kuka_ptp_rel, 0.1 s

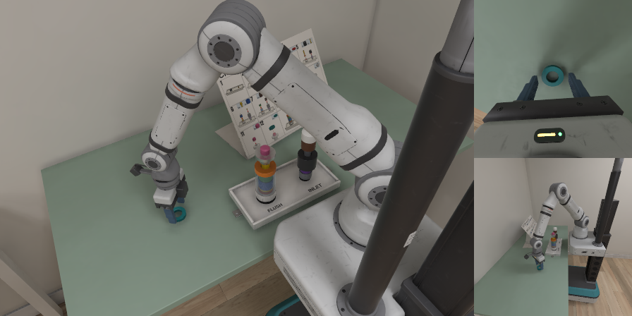R joints -46 42 109 0 28 -4, 409 367 828, 0 0 -100, 77 -64 0, 62. Torso joints 520. Base. Camera -236 453 1627, 65 -29 -70, -47 -88 -7

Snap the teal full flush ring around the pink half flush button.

PTP_REL {A1 0.01, A2 0.31, A3 0.05, A4 0.01, A5 -0.38, A6 -0.02}
